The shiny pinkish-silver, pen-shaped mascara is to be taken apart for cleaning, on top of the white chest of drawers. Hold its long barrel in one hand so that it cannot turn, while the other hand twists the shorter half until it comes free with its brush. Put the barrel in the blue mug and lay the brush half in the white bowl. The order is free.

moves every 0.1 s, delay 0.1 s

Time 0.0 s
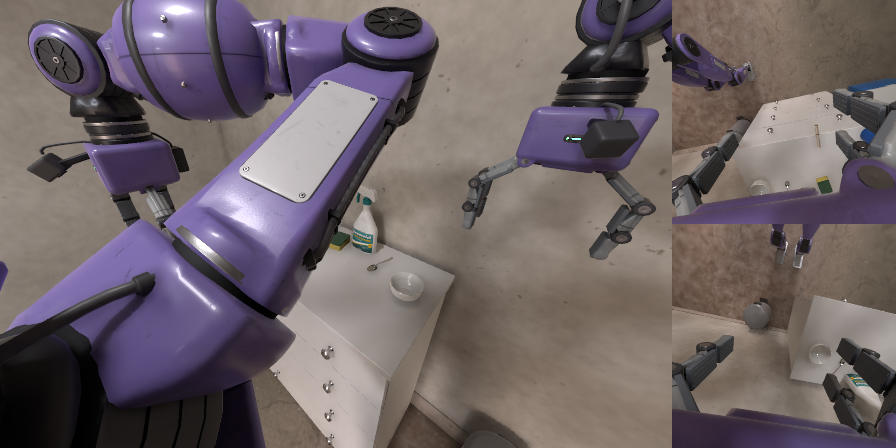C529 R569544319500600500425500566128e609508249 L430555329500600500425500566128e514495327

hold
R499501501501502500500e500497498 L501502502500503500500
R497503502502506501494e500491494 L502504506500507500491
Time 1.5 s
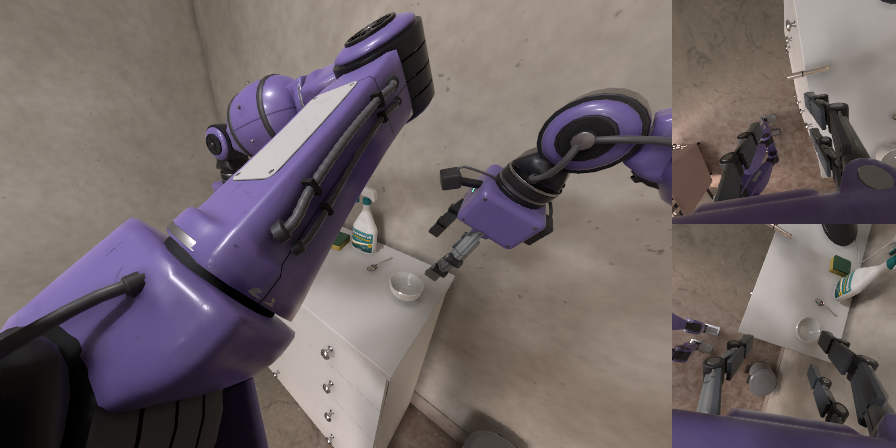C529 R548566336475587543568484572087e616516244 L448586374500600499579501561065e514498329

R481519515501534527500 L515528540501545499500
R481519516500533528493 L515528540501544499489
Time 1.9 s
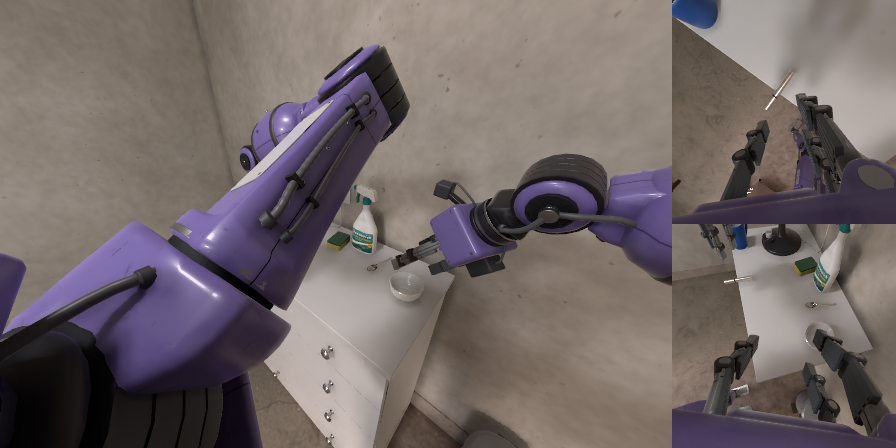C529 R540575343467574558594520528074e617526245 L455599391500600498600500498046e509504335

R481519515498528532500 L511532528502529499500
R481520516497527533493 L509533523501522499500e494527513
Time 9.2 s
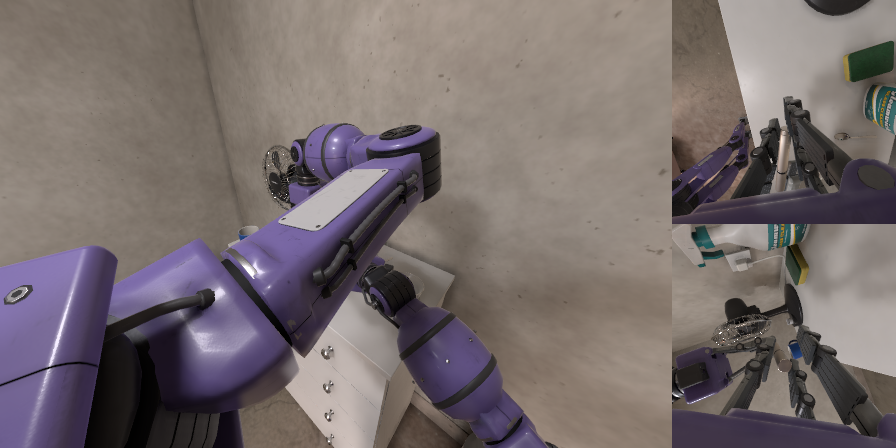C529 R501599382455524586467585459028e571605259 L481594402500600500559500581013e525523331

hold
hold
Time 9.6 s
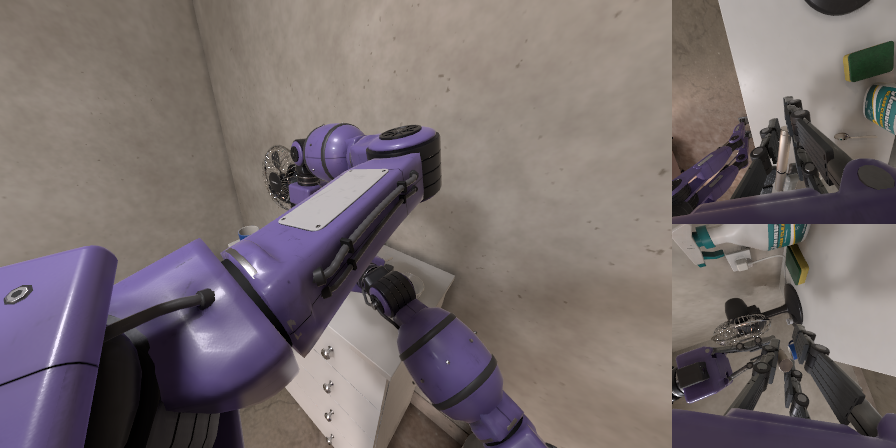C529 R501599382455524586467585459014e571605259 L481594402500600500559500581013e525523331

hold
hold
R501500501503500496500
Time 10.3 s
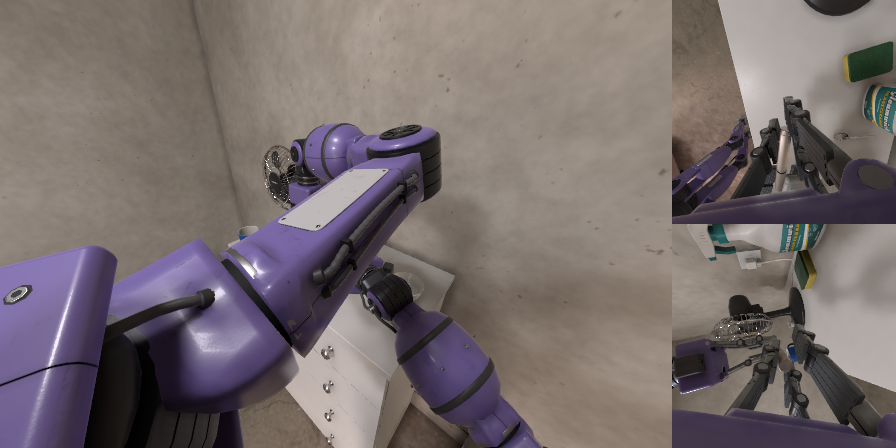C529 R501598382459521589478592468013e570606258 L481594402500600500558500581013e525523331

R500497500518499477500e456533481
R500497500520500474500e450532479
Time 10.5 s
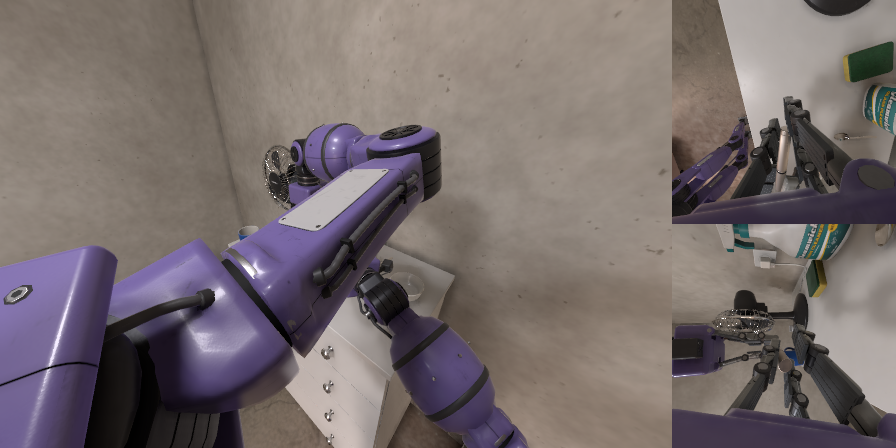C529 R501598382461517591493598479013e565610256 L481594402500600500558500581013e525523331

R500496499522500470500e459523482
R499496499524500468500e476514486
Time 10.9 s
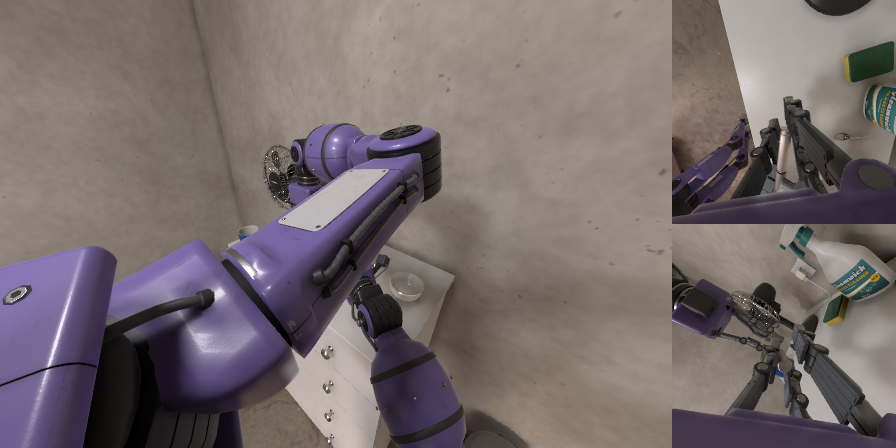C529 R501596382465501594537592512013e549621248 L481594402500600500558500581013e526523331

R497497497530500460500e520496501
R496498497530500460500
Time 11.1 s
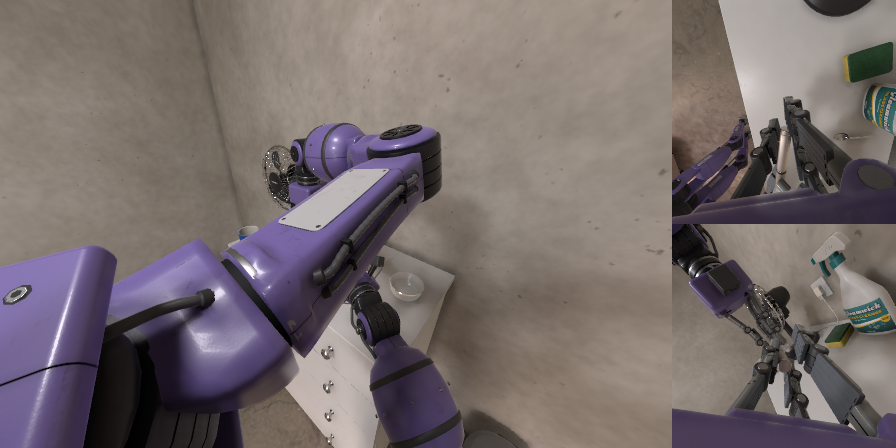C529 R500595382464490593562572532013e550621247 L481594402500600500558500581013e526523331

R496498497530499459500e537481514
R496499497530499459500e542473519
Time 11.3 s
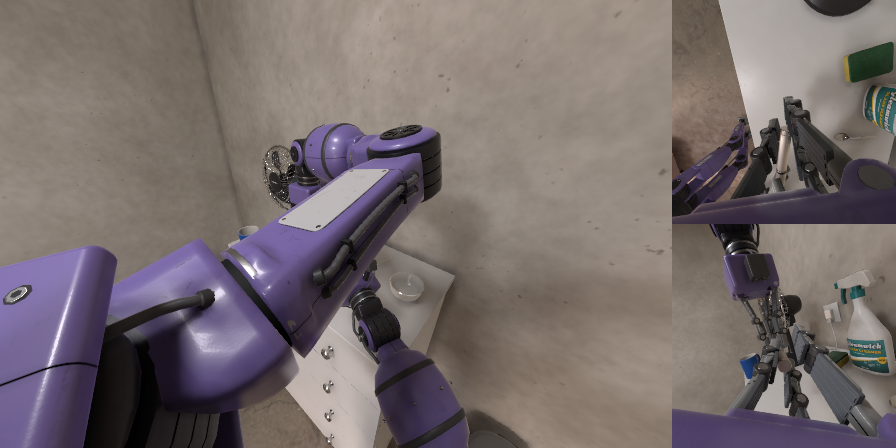C529 R499595381458478588583531547013e560617250 L481594402500600500558500581013e526523331

R496500497530499459500e541466523
R496501497530499459500e538459526
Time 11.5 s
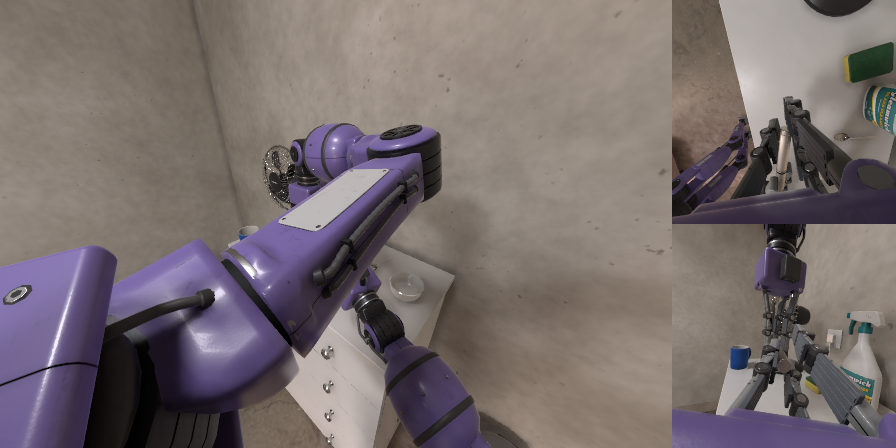C529 R498595380453473584587502550013e564614252 L481594402500600500558500581013e526523331

R496502497530499459500e534454528 L500500500
R497503497530499459500e528451528
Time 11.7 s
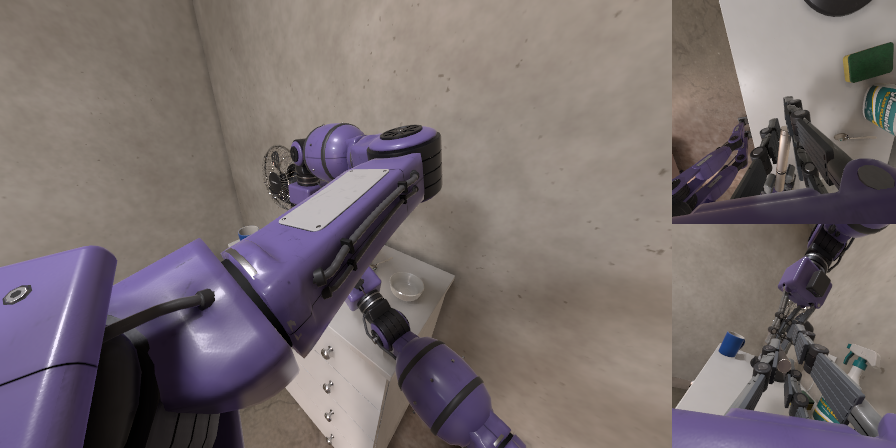C529 R497595379442470576578455543013e575601260 L481594402500600500558500581013e526523331

R497504498530499459500e522449527
R498504499530499458500e517450524
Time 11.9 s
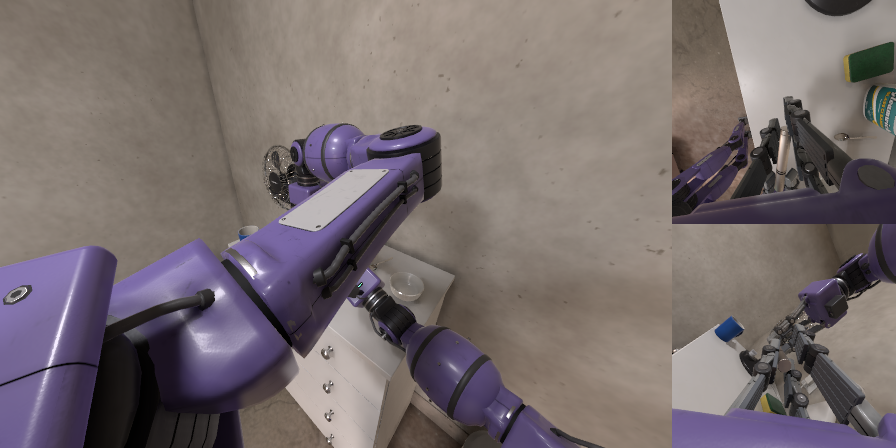C529 R497596379435472570565431532013e578596263 L481594402500600500558500581013e526523331

R499505499530499458500e513453520
R500505500530500459500e510458516
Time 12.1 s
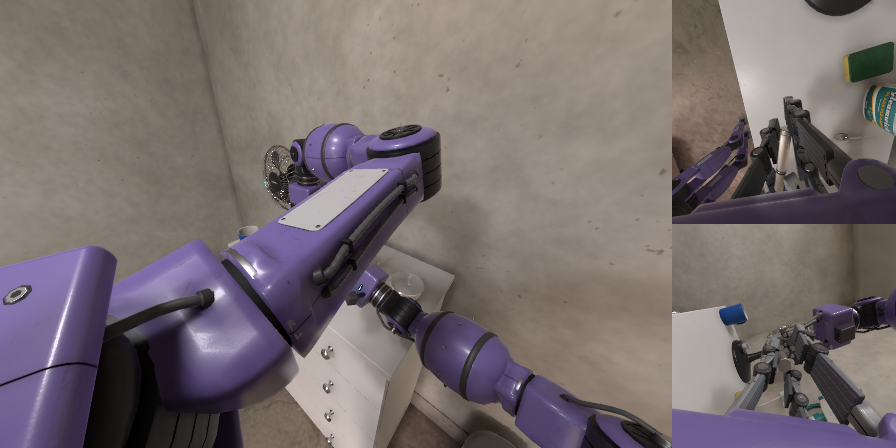C529 R497597378425480563531405507013e582581270 L481594402500600500558500581013e525523331

R500505500530500459500e508460512 L500499500500501500500
R501505501529500459500e507462510
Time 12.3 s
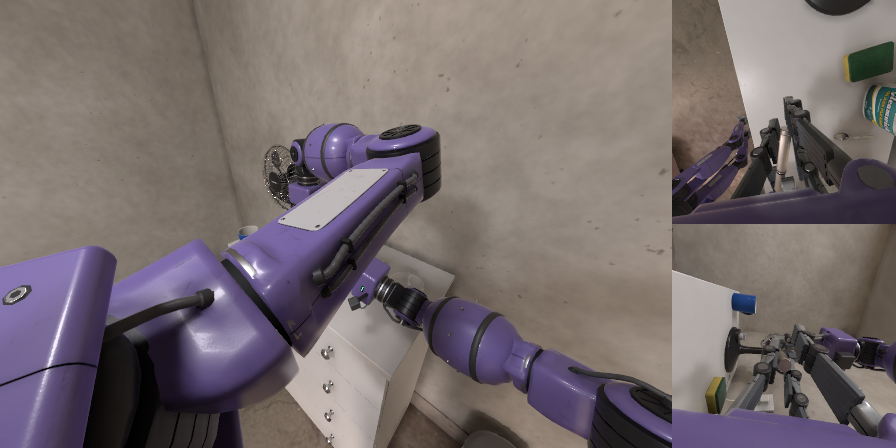C529 R497598378421487560508401490013e583576272 L481594402500600500558500581013e525523331

R502504502529500459500e507464507
R503505502530500459500e507470505
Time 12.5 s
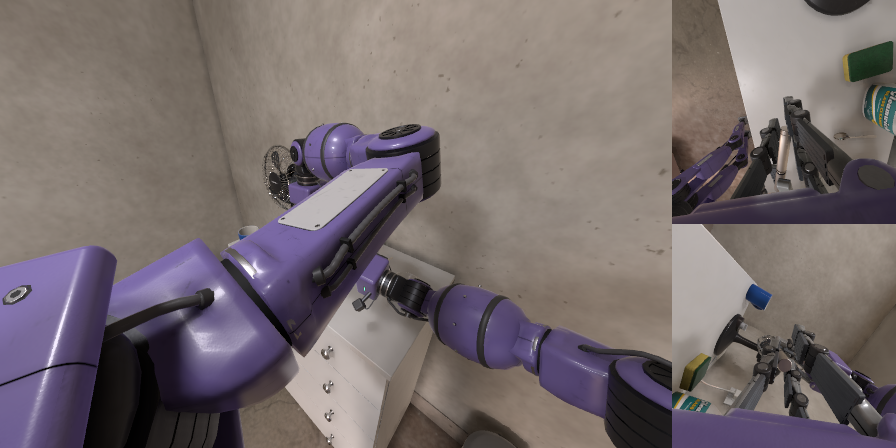C529 R497599379419502559470413462013e586565275 L481594402500600500558500581013e525523331

R504503502530500459500e506475502
R504502503530500460500e506482500
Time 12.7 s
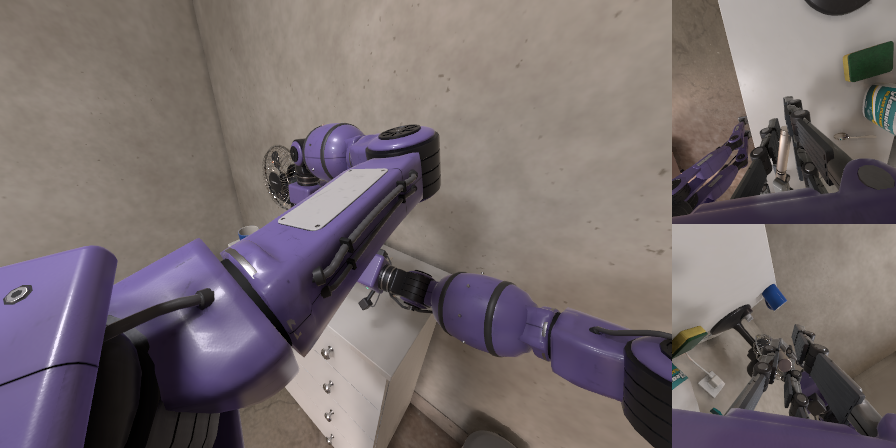C529 R498600379421511560451430448013e587561275 L481594402500600500559500581013e525523331

R504501503531500460500e507494497
R503502502530499460500
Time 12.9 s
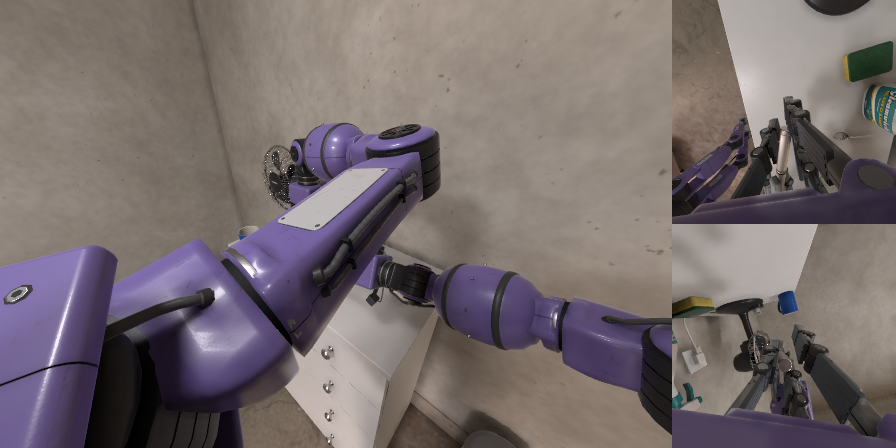C529 R499600380426520564434463435013e588557275 L481594403500600500559500581013e525523331

R503499502525499467500
R503498502519500476500
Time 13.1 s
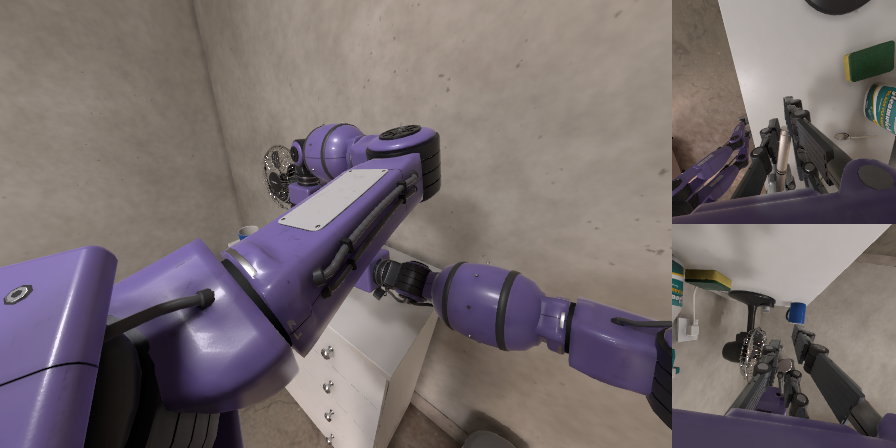C529 R499601380433527569429501430013e590559274 L481594402500600500559500581013e525523331

R502499500510500487500
R502499498503500496500
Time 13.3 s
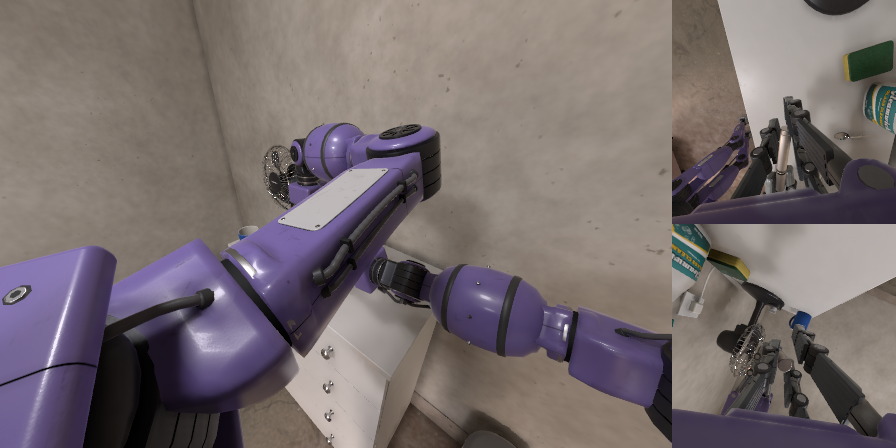C529 R500600380439529573432528432013e591563272 L481594402500600500559500581013e525523331

R502500497
R502500496
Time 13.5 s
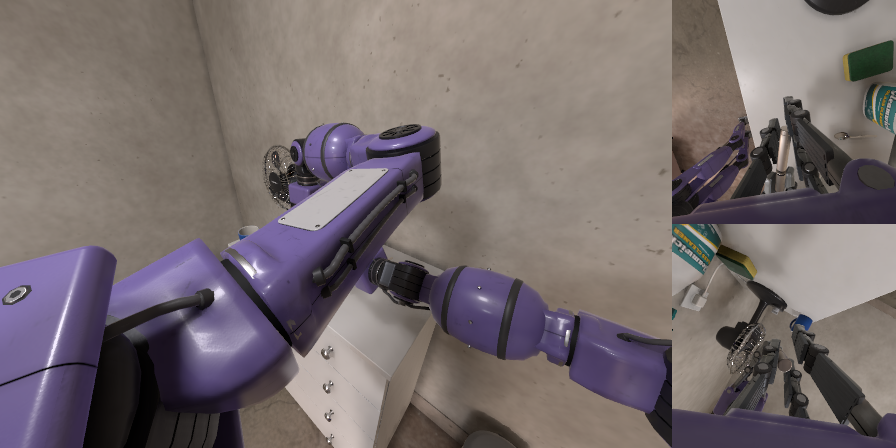C529 R501600380439530574432530433013e591563272 L481594402500600500559500581013e525523331

R502500496
L500500500
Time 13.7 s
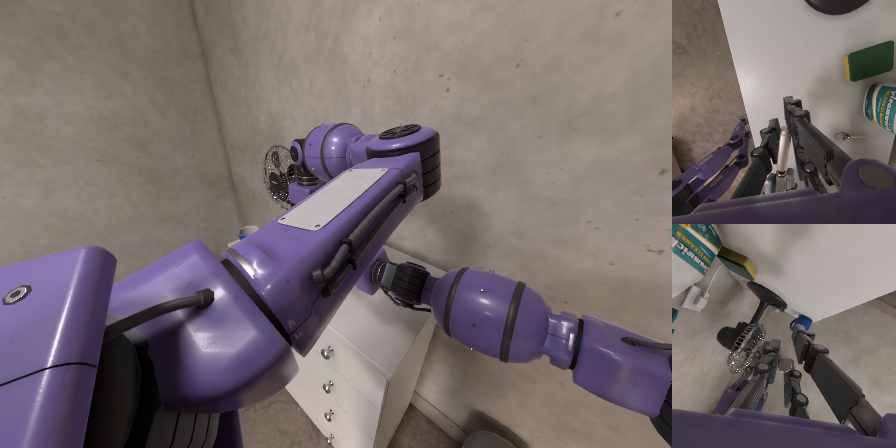C529 R501600379439529574432529433013e592564271 L481594402500600500559500581013e525523331

R500500499
hold
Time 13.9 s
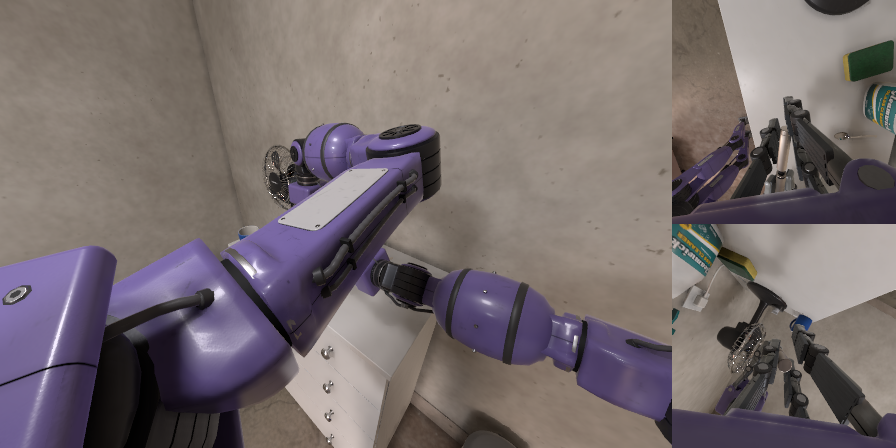C529 R501600379439529574432529433013e592564271 L481594402500600500559500581013e525523331

hold
R503500496
R505500493
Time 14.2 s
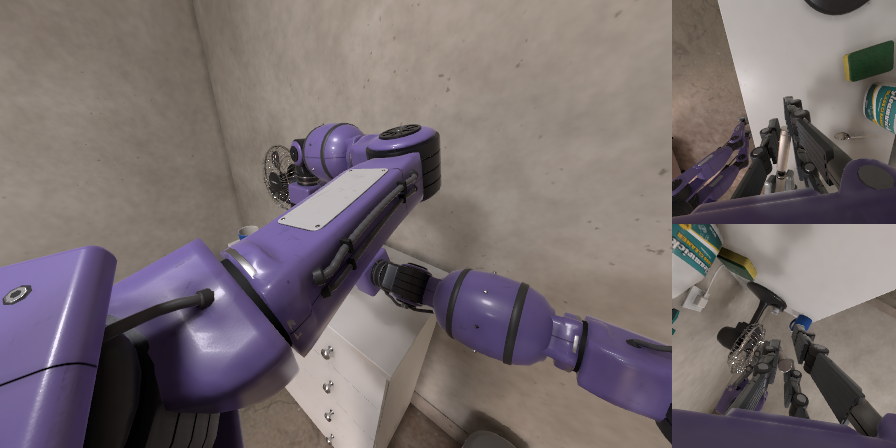C529 R502600378439530574432529433013e592564271 L481594402500600500559500581013e525523331

R509499487
R513500482
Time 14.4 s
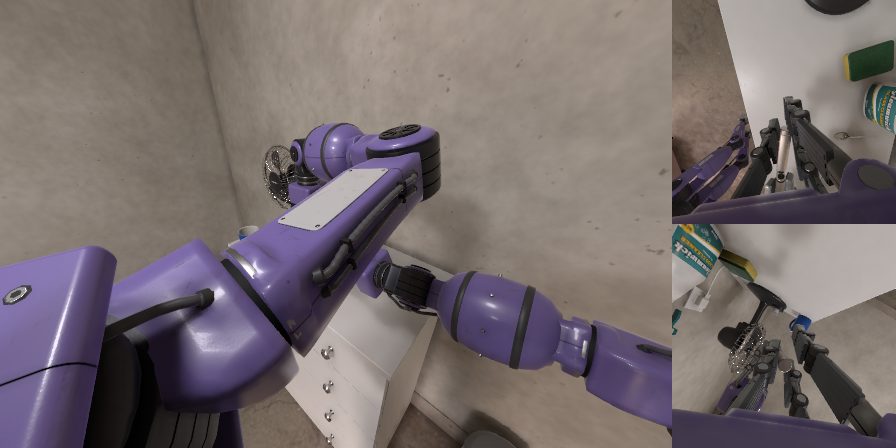C529 R503600376440530574432529433013e594564269 L481594402500600500559500581013e525523331

R517500478
R519500476500500501500
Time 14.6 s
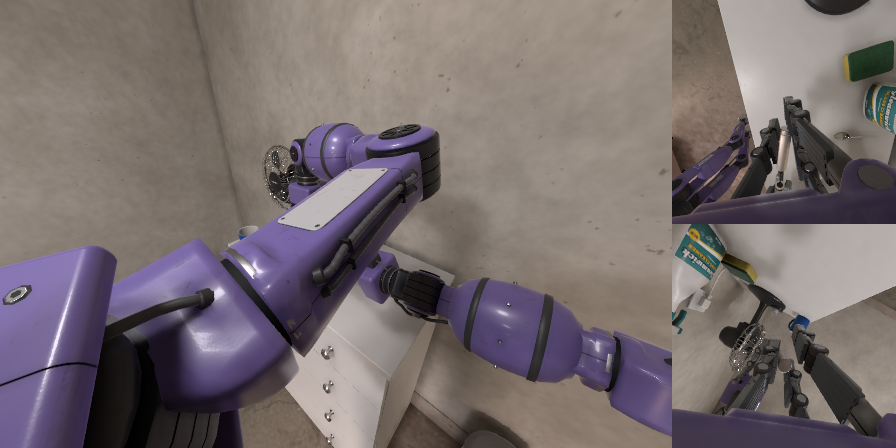C529 R507600370439529574432529433013e600565264 L481594402500600500559500581013e525523331

R520500476499500502500
R520500478496501504500
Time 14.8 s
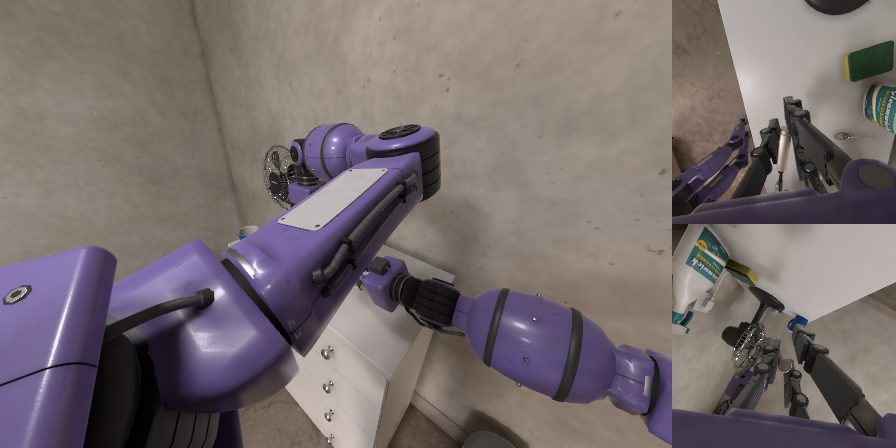C529 R512600365439529574432528433013e605566258 L481594402500600500559500581013e525523331

R520500483490502509500 L499500500
R520500487484503515500 L497500502501500501500
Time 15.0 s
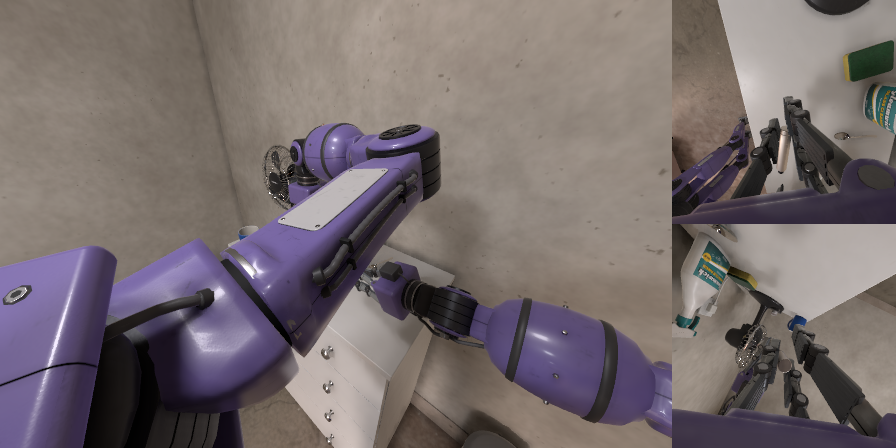C529 R516600361439530573429519432013e609564255 L481594402500600500559500581013e525523331

R521500492479504521500 L490499506504500503500
R522500495474506525500 L482499509508501505500
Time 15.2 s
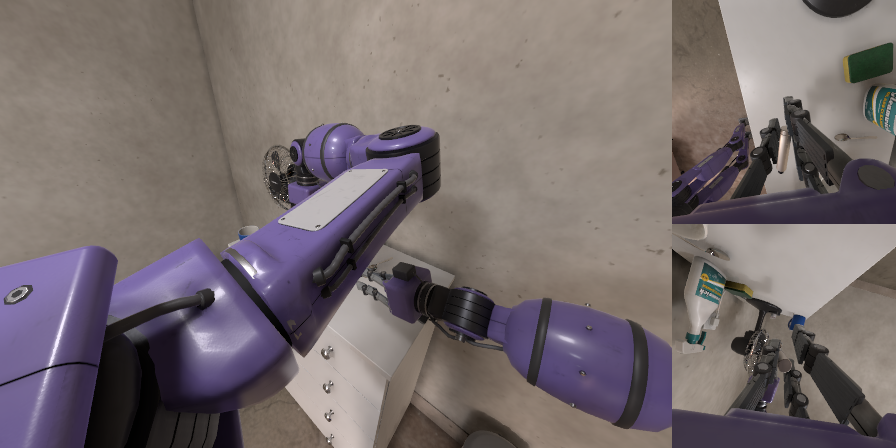C529 R520600359437531571426503433013e611561253 L480594403499600501559500581013e525523331

R523499498472508527500 L473499514512502507500
R521499499473510528500 L465499520515503510500
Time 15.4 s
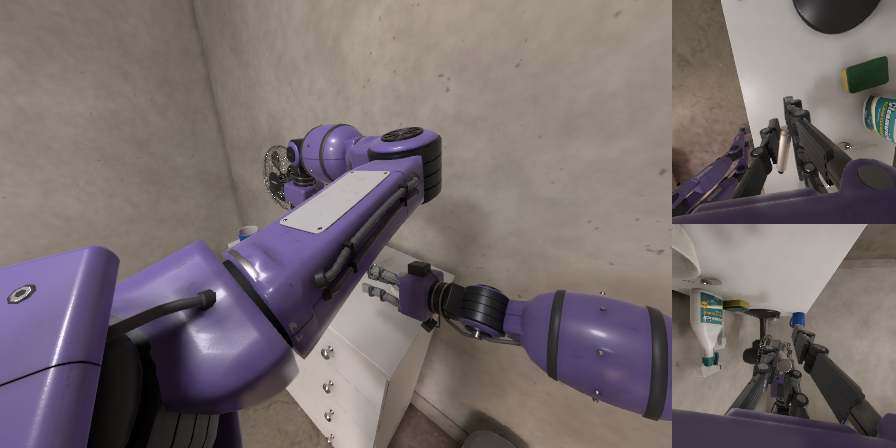C529 R525600358434532568425474439013e613552253 L475594405495599509560496580013e526523331

R518501501474511528500e497472505 L460499522516503511500
R516502502474512529500e496482505 L458498523517502512500
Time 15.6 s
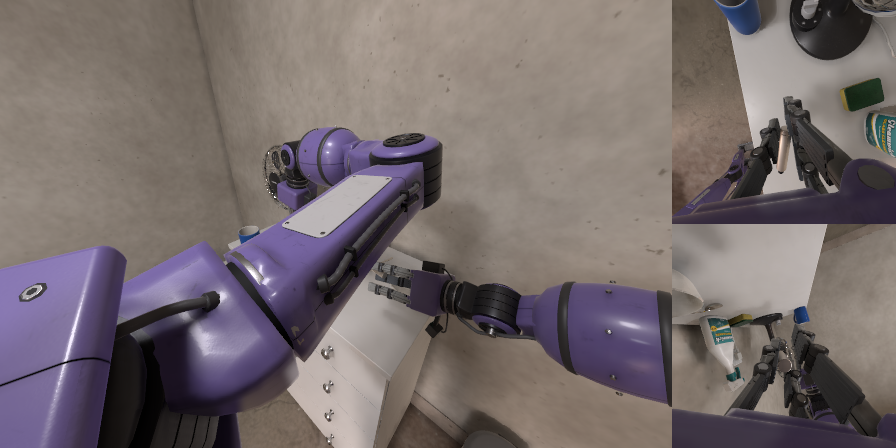C529 R530600358432531566432440458013e612540255 L464593411485596523563491577013e526527332

R515503504475513529500 L457497524518502513500
R514503505476514529500 L457496523518503514500
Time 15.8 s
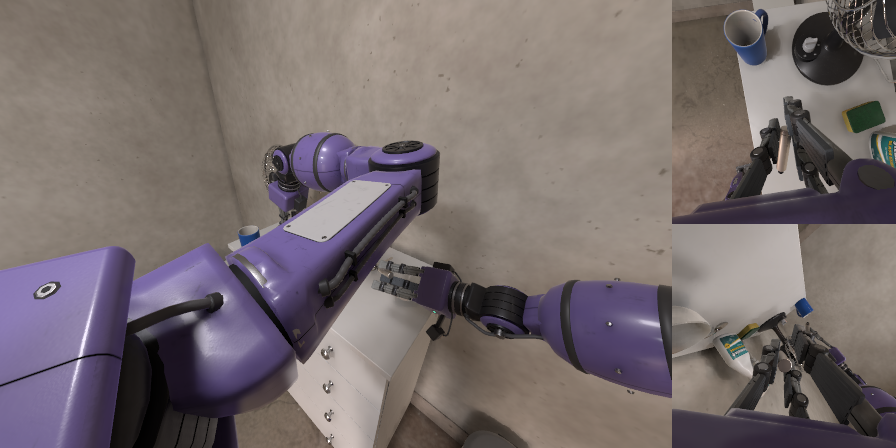C529 R534600359432529567444420478013e611537256 L455593416477590536565487575013e526530332

R514505506477515529500 L457497523518503514500e496516505
R514504507478517529500 L457497524518502513500e493519507
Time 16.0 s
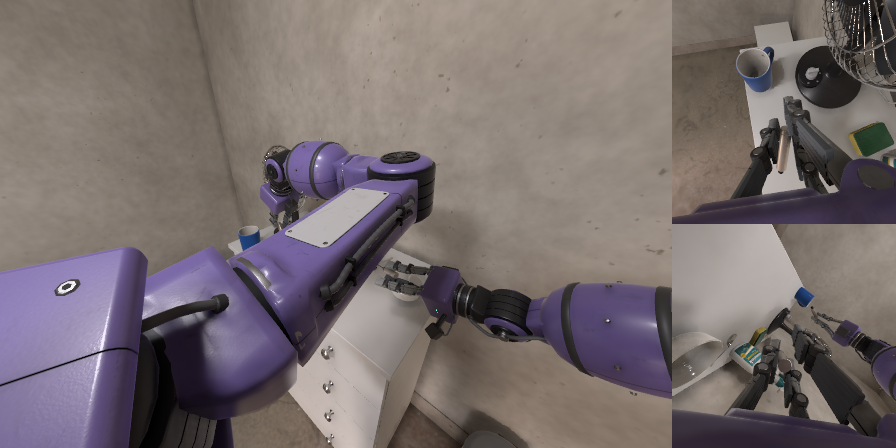C529 R536601360433527569458409495013e611537256 L448592420471584545568485572013e526532333

R514504507479518529500 L457497523518502513500
R515505507480519529500 L457498522518502514500
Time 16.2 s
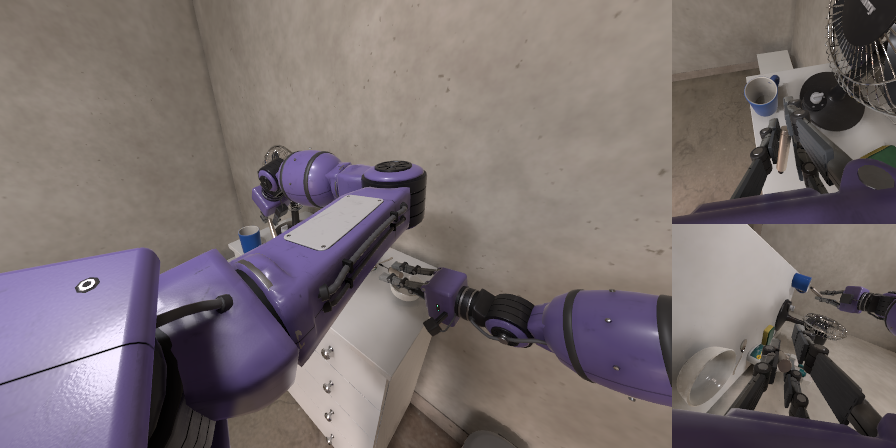C529 R540602361437525574480403516013e612540255 L438592426464574556570482569013e524536335

R518505507481520530500e510530485 L457497522518502514500
R519505507482521530500e506519490 L458496522517502514500
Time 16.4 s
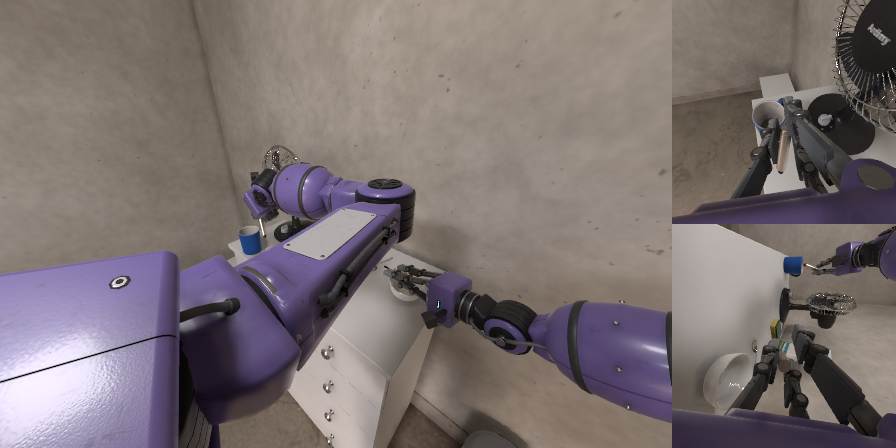C529 R544603363445523580513407535013e615549250 L426591432456559568574481565013e519549338

R520507507483522529500e500503499 L462497520515502513500
R521508508484523528500e497492505 L467498518514501511500
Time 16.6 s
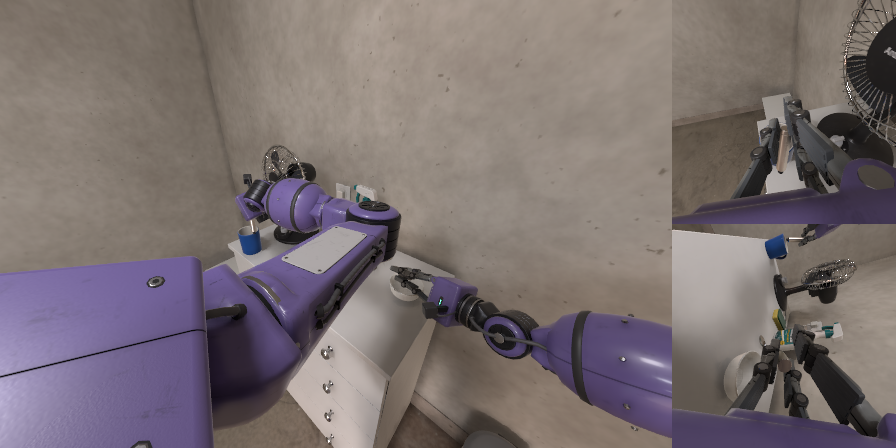C529 R548605365454522586540419542013e616550249 L417590436451546574577482562013e514560339

R521510507486522525500e496492506 L476499513510501508500
R520510505488519522500e496493506 L486500508506501505500
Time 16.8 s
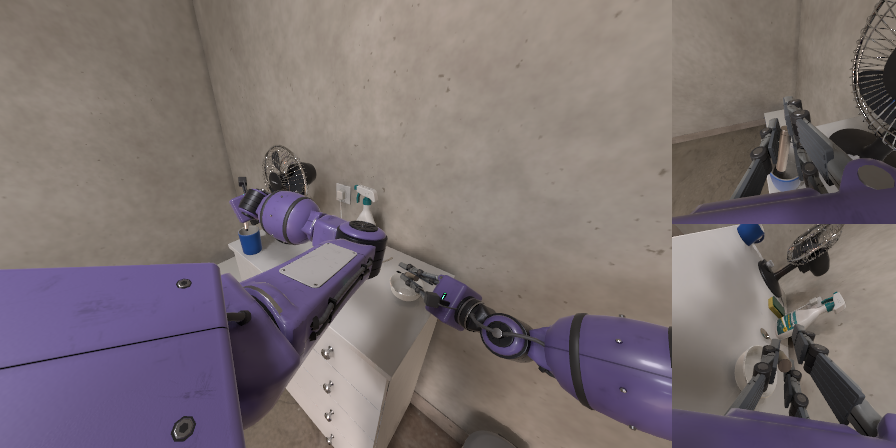C529 R552606366462524589557430543013e616549250 L412590438449538577578482561013e512565339

R515506504491514516500e497494505 L494499503
R509506502494509509500 L499501500501500501500
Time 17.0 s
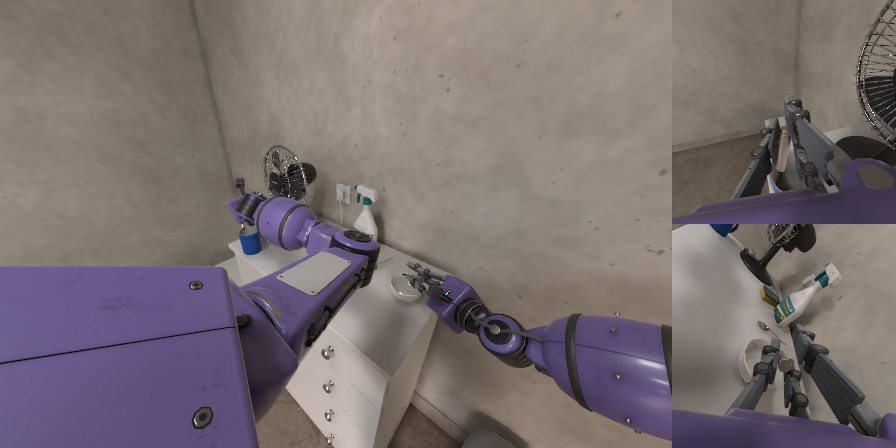C529 R556608367470526592573444540013e615548251 L410589440448534578578482559013e509571339

R504502501498505504500 L500500500
hold
